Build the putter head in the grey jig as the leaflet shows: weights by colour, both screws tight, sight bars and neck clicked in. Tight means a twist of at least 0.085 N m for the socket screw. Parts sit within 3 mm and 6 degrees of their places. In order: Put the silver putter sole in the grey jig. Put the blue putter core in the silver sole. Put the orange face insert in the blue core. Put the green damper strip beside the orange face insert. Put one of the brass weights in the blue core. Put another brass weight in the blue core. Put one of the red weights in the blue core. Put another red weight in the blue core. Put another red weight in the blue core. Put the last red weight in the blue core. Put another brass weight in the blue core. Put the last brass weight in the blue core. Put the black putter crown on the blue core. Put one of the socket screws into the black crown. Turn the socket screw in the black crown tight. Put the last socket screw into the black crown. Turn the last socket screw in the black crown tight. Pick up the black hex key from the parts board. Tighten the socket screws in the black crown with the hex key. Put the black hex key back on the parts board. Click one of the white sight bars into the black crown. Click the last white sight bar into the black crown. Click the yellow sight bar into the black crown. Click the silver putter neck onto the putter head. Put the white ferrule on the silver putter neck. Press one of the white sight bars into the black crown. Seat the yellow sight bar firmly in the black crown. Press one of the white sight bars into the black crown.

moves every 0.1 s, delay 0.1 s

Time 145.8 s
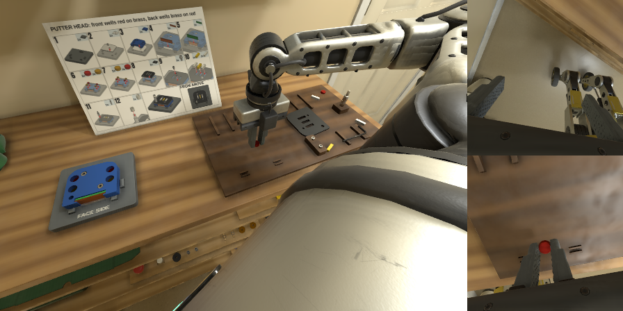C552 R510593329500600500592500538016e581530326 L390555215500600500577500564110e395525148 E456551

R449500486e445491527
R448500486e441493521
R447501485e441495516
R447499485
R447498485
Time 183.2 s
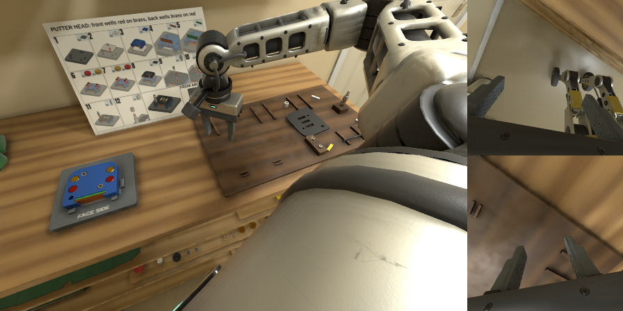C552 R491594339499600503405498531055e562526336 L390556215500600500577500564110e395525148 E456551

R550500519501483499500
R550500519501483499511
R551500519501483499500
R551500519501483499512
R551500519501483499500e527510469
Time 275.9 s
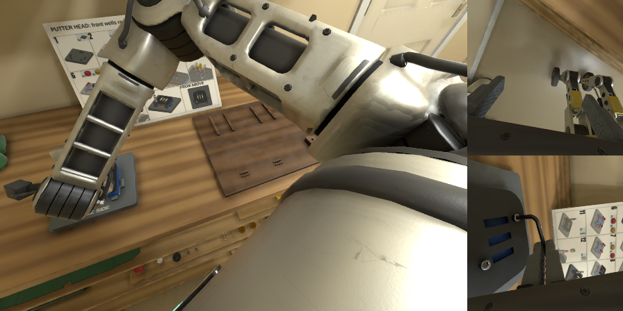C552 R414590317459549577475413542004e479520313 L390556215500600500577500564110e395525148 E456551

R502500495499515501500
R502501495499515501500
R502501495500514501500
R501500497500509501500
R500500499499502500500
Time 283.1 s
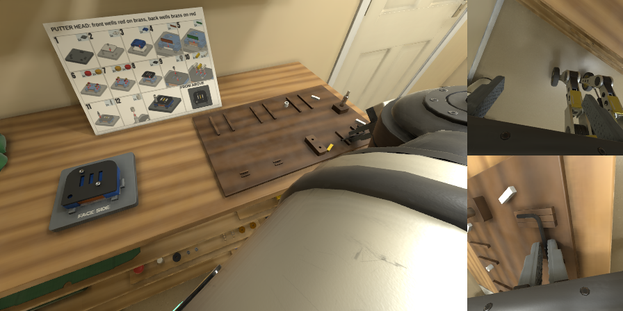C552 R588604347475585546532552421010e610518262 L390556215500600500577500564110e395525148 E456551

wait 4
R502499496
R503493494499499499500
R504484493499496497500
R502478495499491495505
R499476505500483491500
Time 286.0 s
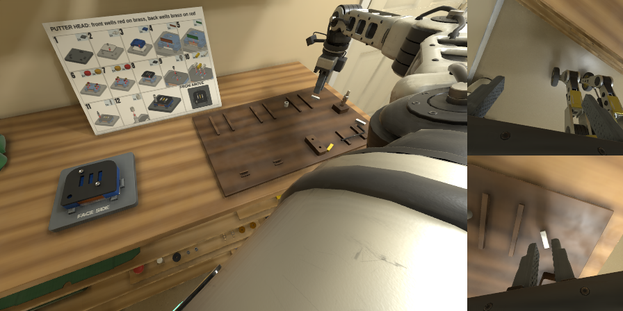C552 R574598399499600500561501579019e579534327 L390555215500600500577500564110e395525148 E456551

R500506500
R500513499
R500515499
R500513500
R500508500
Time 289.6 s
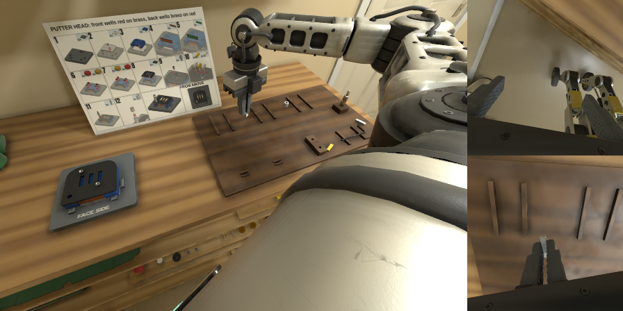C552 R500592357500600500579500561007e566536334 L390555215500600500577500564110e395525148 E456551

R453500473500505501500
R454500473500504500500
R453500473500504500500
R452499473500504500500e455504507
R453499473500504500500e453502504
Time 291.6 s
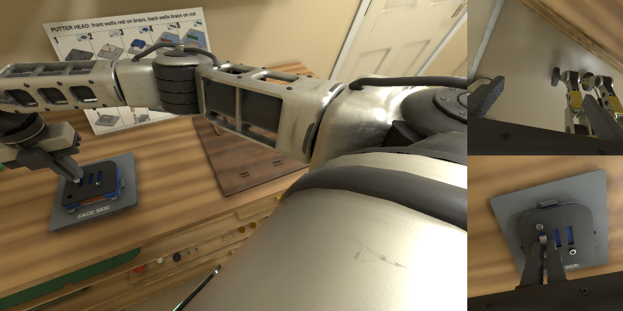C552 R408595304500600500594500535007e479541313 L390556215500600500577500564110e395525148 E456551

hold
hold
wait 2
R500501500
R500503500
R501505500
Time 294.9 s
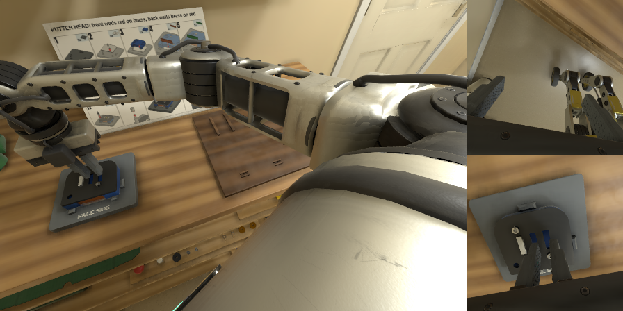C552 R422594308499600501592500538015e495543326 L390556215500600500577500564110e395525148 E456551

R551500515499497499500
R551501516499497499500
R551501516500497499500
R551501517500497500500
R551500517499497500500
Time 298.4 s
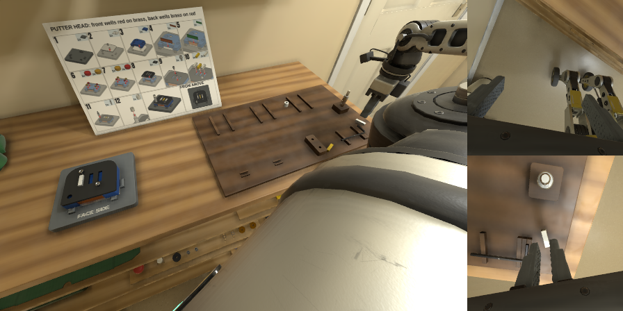C552 R601598364499600500572501569015e604520296 L390555215500600500577500564110e395525148 E456551

hold
hold
hold
R499507499
R499514499e500506502
R499515500
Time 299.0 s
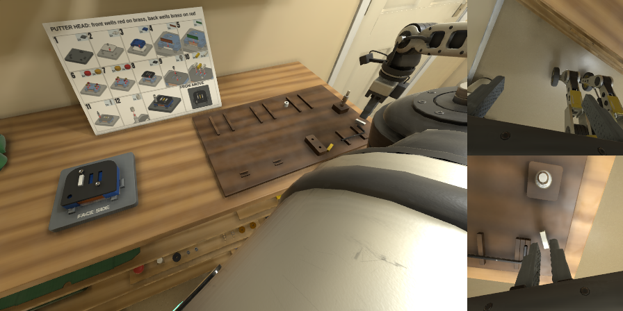C552 R601599364499600500572501569015e604521296 L390555215500600500577500564110e395525148 E456551

R500513500
hold
R500502500
hold
R500500500500500500485
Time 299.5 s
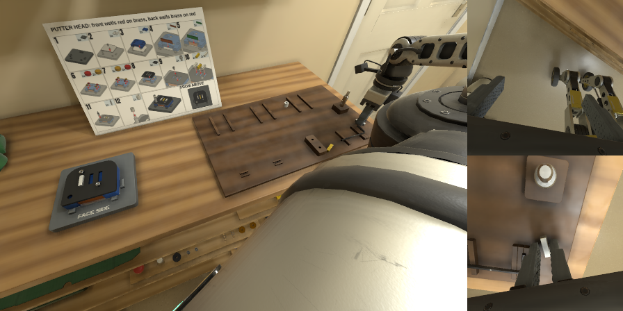C552 R601605364499600500572501569015e604523298 L390556215500600500577500564110e395525148 E456551

hold
hold
hold
R500498500
R500493500
R500492500
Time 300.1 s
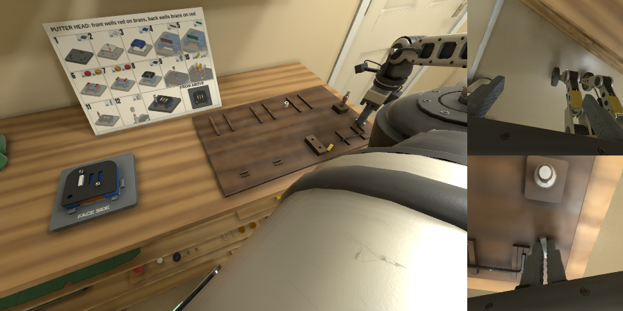C552 R601604364499600500572501569007e604523297 L390556215500600500577500564110e395525148 E456551

hold
R500499500
hold
hold
R500494500
R498488499500501500500
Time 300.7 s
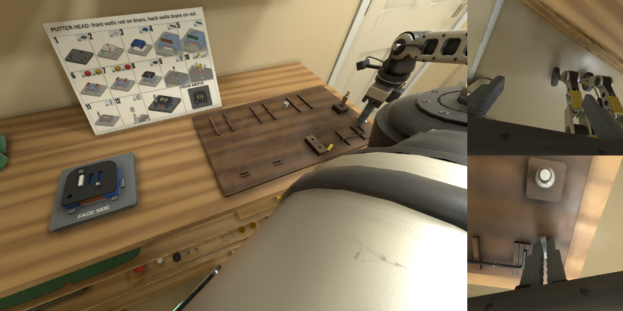C552 R601601364499600500572501569007e604522297 L390556215500600500577500564110e395525148 E456551

R489481496500502500500
R478477493500503500500
R464483489500503500500
R452493485500503500500e501497496
R447499484500503500500
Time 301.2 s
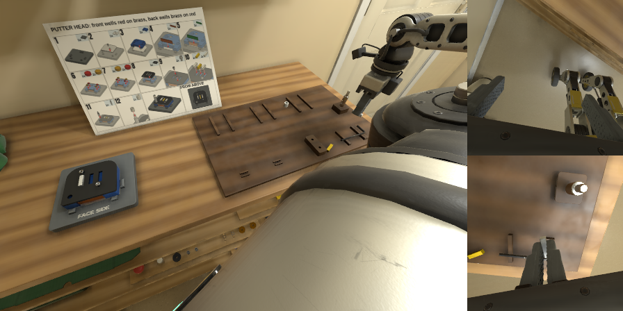C552 R586593360500600500576500565007e605518293 L390556215500600500577500564110e395525148 E456551

R447500484500503500500
R448500484499503500500
R448500484499503501500e496505512
R447500484500503501500e495509515
R448500484500503500500
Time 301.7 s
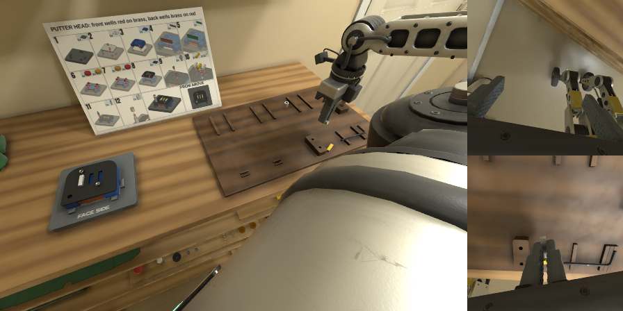C552 R560593351500600500579500561007e604519296 L390556215500600500577500564110e395525148 E456551

R448500484500503500500
R447500484500504501500
R447500484499504501500
R448500485499503500500
R448500485500503500500
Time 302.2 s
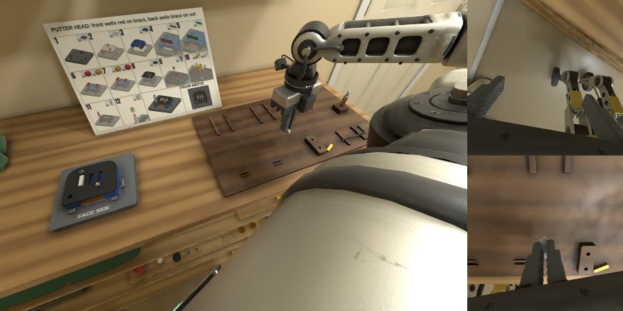C552 R531593343500600500583500556007e597524310 L390556215500600500577500564110e395525148 E456551

R447500485500503500500
R448499485500503500500
R448499485500503501500
R448499484500503501500
R447500484500503500500e449515526
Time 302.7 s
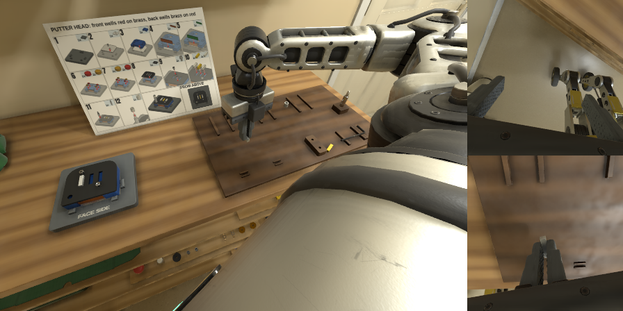C552 R500592333500600500586500551007e572537331 L390556215500600500577500564110e395525148 E456551

R447500484500503500500
R448500484500503500500
R448500484500503501500
R448500484500503501500
R447500484500504500500
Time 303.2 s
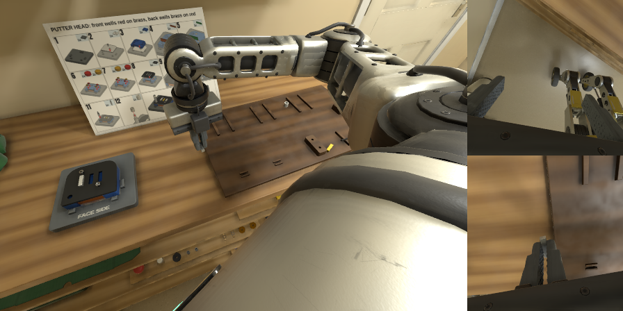C552 R471592324500600500589500546007e542543339 L390556215500600500577500564110e395525148 E456551

R448499484500503500500
R448499483500503501500
R449500484501503501500
R448500484501503501500
R447499484500503501500
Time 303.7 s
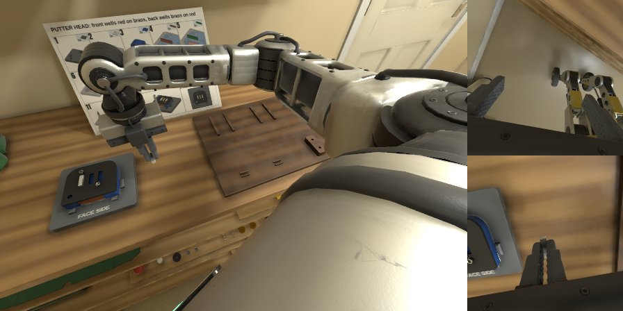C552 R443592315500600500591500541007e512545335 L390556215500600500577500564110e395525148 E456551

R448500484500503500500
R450500485500503500500
R457503488500502501500
R468506491500502501500
R483509496
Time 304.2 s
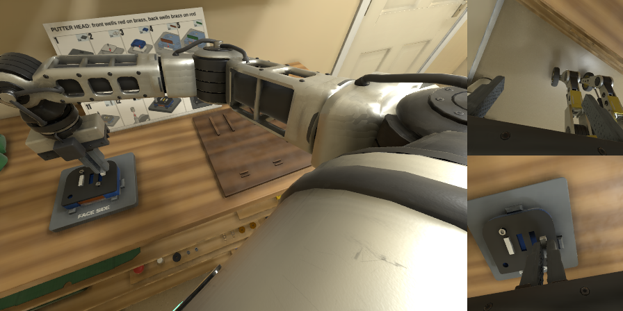C552 R419593308501600500593500536007e489543322 L390556215500600500577500564110e395525148 E456551

R495510500
R500507501500500501500
hold
hold
hold
hold
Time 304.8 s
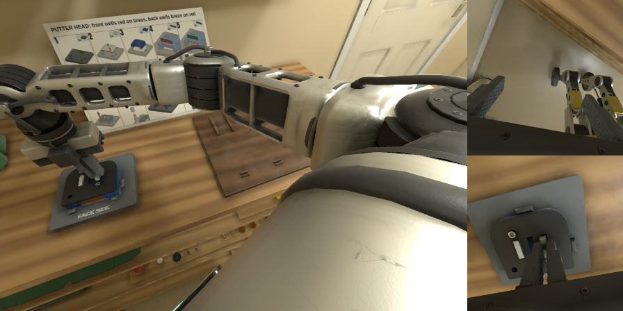C552 R417596307499600500593501535007e488545321 L390556215500600500577500564110e395525148 E456551

R500502501
R501504501
R501505501
R500504501
hold
R500501500
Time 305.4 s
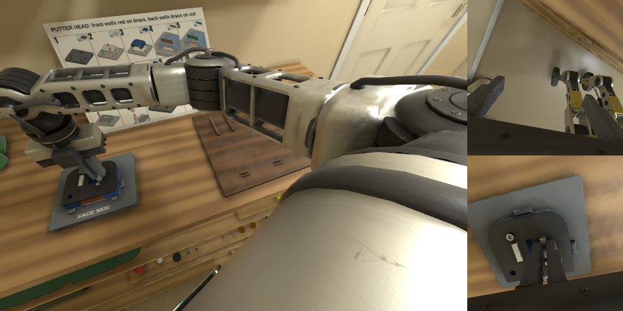C552 R417598308500600500593501535007e488545321 L390556215500600500577500564110e395525148 E456551

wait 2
R500501500
R500503500
R500504500
R501504501
R501504501
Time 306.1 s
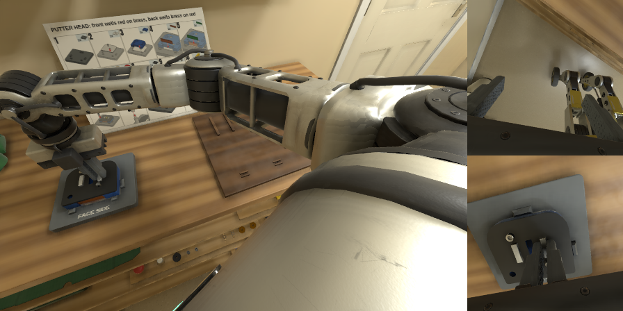C552 R417599308499600500593501536007e488546321 L390556215500600500577500564110e394525148 E456551

hold
R501502501
R501501501500501499515
R501501501500501499508
hold
hold
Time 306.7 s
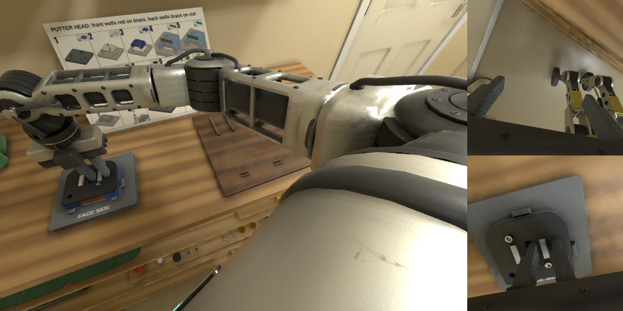C552 R417599308500600500594500535015e488546321 L390556215500600500577500564110e395525148 E456551

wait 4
R500495500
R502490501
R514489503500503500500
R529492505500507500500
R541496507500509500500
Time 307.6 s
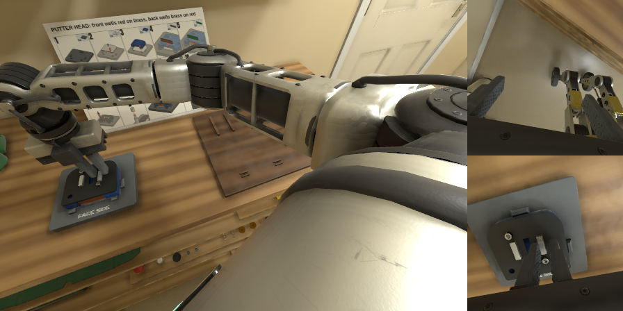C552 R422595309500600500595500532015e494545325 L390556215500600500577500564110e395525148 E456551

R549499509500510500500
R551499510500510500500
R551499510499510500504
R551500510499510499500
R552501510500510499497
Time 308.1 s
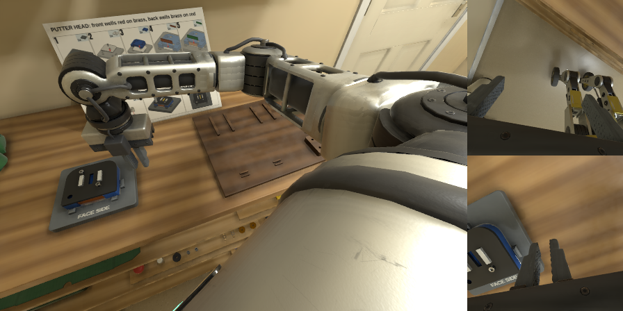C552 R448594314499600500599501514019e519547336 L390556215500600500577500564110e395525148 E456551

R552500510500509499500
R552500509500509499500
R552500509499510499500
R552500510499510500500
R552501510500510500500
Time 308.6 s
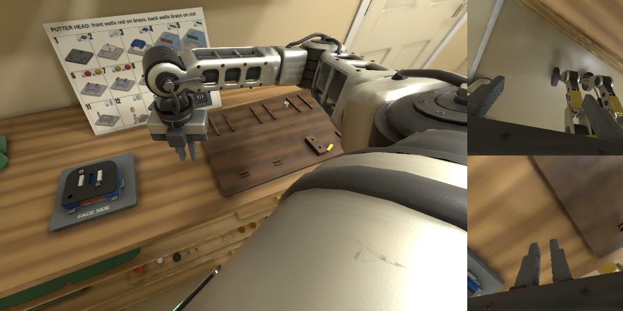C552 R476594319499600500600501495016e549545338 L390556215500600500577500564110e395525148 E456551

R552501510500510499505
R551501510500510499500
R551501510500510499496
R552501510500510500500
R552500510499509500500
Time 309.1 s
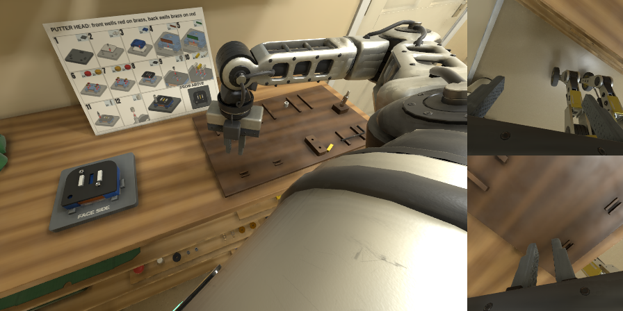C552 R504594325500600501597501476017e579535327 L390556215500600500577500564110e395525148 E456551

R551500510499509499500
R552501510500510499500e538473460
R552501509500510500500e534475456
R552500509500510500505
R552500510500510500500
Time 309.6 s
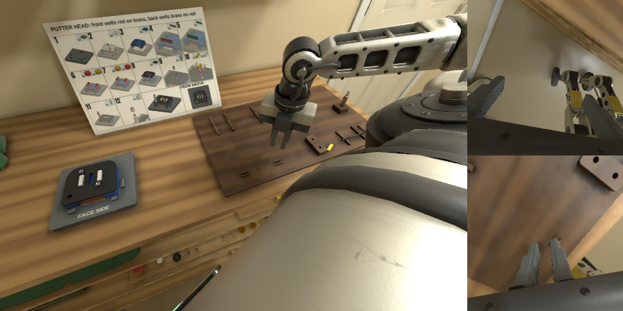C552 R530595330499600500592501461017e597523309 L390556215500600500577500564110e395525148 E456551

R552500510500510500500
R552500511500510499497
R550501510500509499500e509489469
R545503509500509500500e505494477
R537506507500508500500e504496483
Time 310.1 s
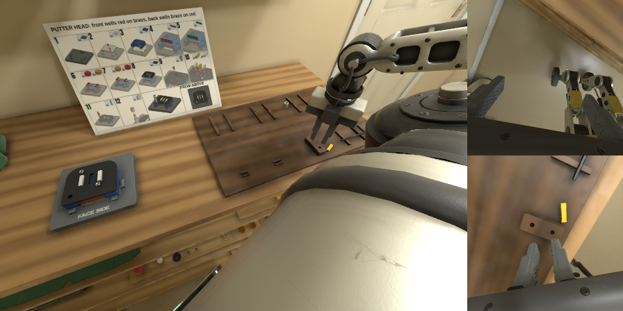C552 R560595336500600500582500443019e606512286 L390556215500600500577500564110e395525148 E456551

R522508504500505499500
R509509502500503499500
R502506501
hold
R500500500
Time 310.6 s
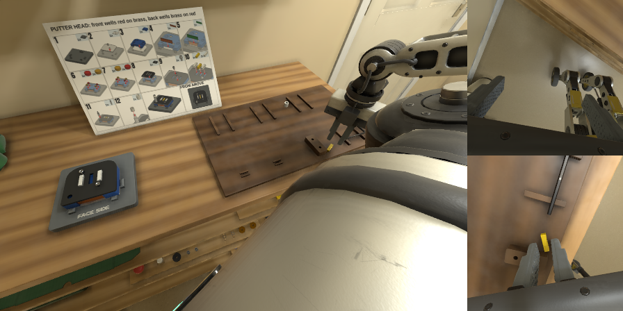C552 R569598337500600500578500437019e606512285 L390555215500600500577500564110e395525148 E456551

hold
hold
R499507499500502500500
R498514499500503500500
R498515499
R499512500
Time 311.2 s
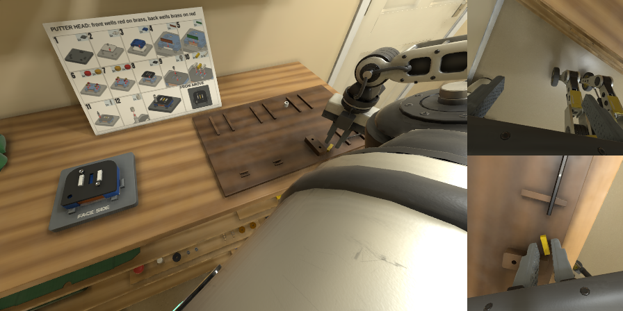C552 R568603337500600500576500435019e606512287 L390555215500600500577500564110e395525148 E456551

R500507500
hold
hold
R500500500500500500481
hold
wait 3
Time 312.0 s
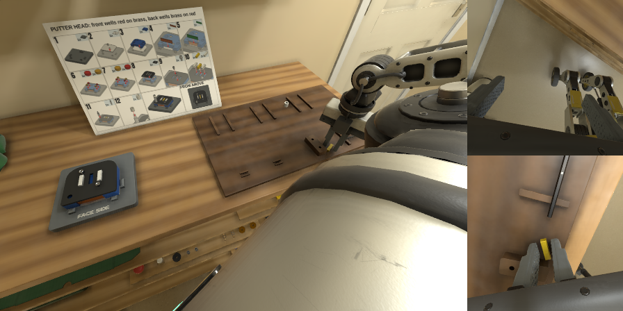C552 R568605337500600500576500435013e606513288 L390555215500600500577500564110e395525148 E456551

hold
R500499500
R500495500
R500491500
hold
R500498500
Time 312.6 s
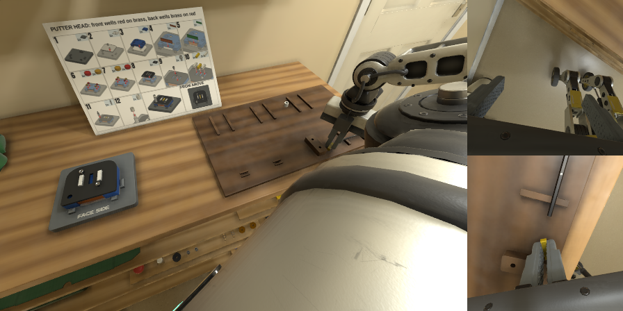C552 R568603337500600500576500435007e606512287 L390555215500600500577500564110e395525148 E456551

hold
hold
R499495500500499500500
R498488499500498500500
R491480497500495500500e502500493
R480477495500492500500
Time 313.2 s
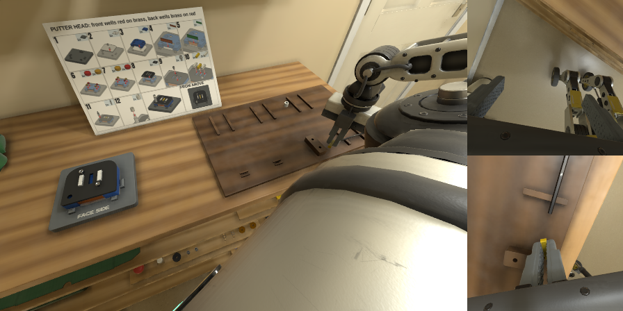C552 R567599337500600500578500437007e606512285 L390555215500600500577500564110e395525148 E456551

R466483494500491500500
R454493492500490500500
R449498491500490500500
R448499491500491500500
R448499490500491501500
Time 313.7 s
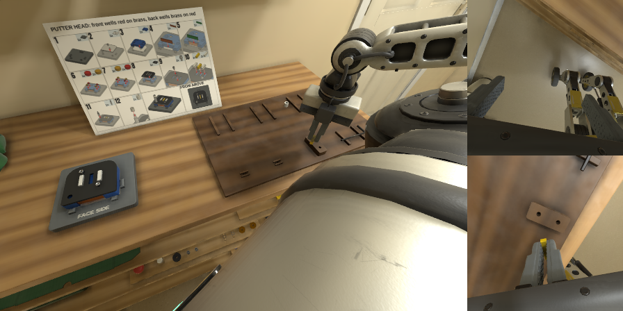C552 R546592333500600500588500452007e602516298 L390556215500600500577500564110e395525148 E456551

R449500490500490501500
R449500490500490500500
R449500491500491500500
R449499491500491501500
R449499491500491501500
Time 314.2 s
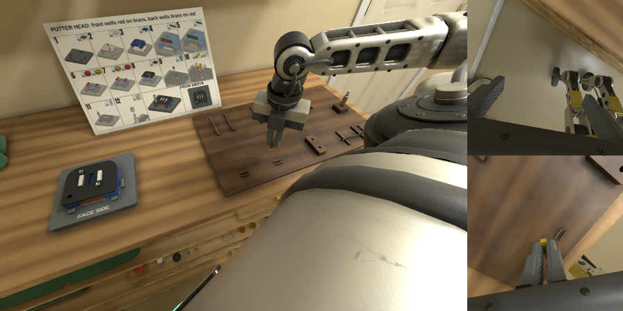C552 R518592327500600500595500468007e586530321 L390556215500600500577500564110e395525148 E456551

R449500490500491500500
R448500491500491500500e446524530
R448500490500490500500e444517525
R448499490500490501500
R448500490500491501500
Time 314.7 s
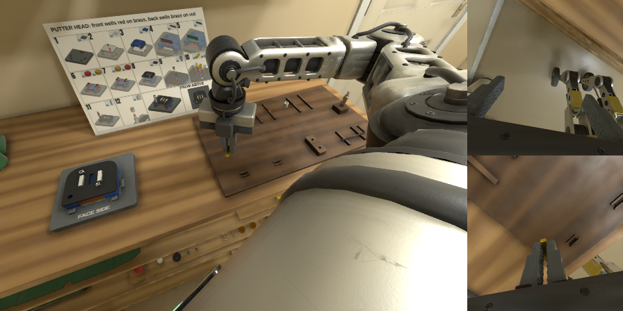C552 R489592322500600500599500486007e557543337 L390556215500600500577500564110e395525148 E456551

R448500490500491500500
R448499490500490500500
R449499490500490501500
R450499490500491501500
R449499490500491501500
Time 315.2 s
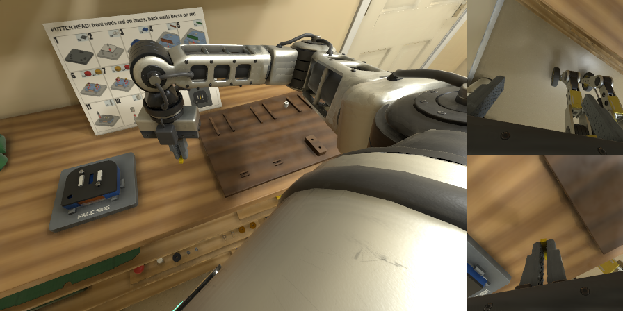C552 R461592316500600500600500503007e526547338 L390556215500600500577500564110e395525148 E456551

R448499491500491501500
R448500491500490501500
R448500490501490501500
R448500490501491501500
R450500491500491501500
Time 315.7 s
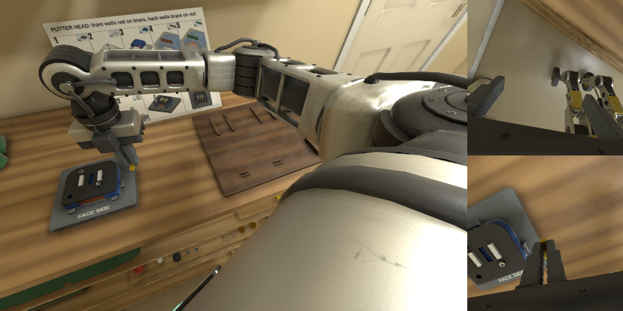C552 R436592311500600500598500520007e504546331 L390556215500600500577500564110e395525148 E456551

R453501491500491501500
R461503493500492501500
R472507495500493501500
R485510498
R496511500
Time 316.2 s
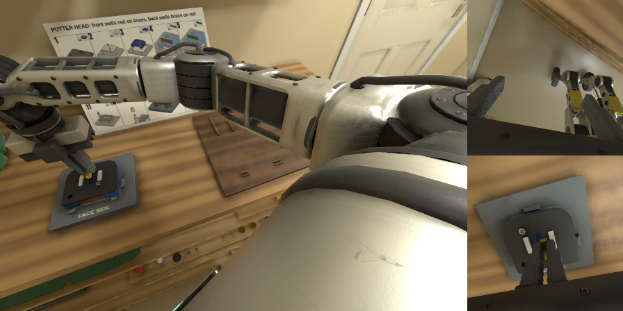C552 R413593307500600500594500535007e484543318 L390556215500600500577500564110e395525148 E456551

R500507501
hold
hold
hold
hold
R500502500
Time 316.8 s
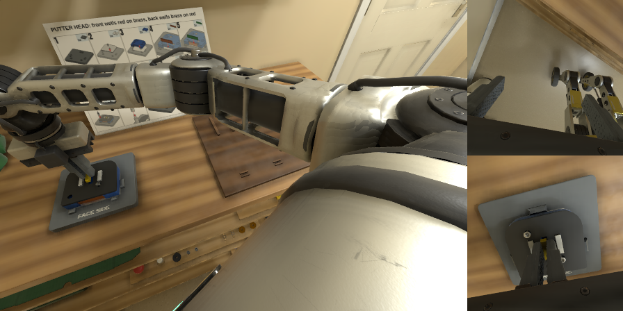C552 R412596307499600500594501535007e484544317 L390556215500600500577500564110e395525148 E456551

R500504500
R500505500
R500505500
hold
hold
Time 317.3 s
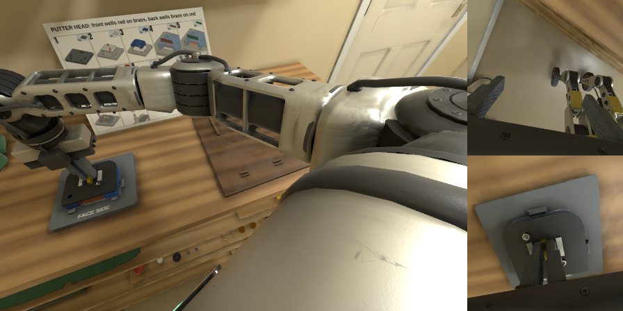C552 R412598307499600500594501535007e484545317 L390556215500600500577500564110e395525148 E456551

hold
R500500500500500500515
R500500500500500500504
hold
hold
hold
